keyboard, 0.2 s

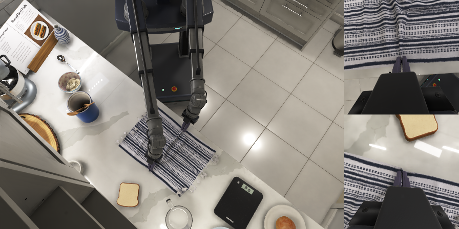R -116 1327 188, -20 91 -36, -88 0 48, 2. L 59 1327 396, -26 91 -33, -77 1 64, 4. Camera 1343, 0 94 34, 100 0 0

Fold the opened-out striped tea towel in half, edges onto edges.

R> r2 k1 z2 L> r2 k1 j1
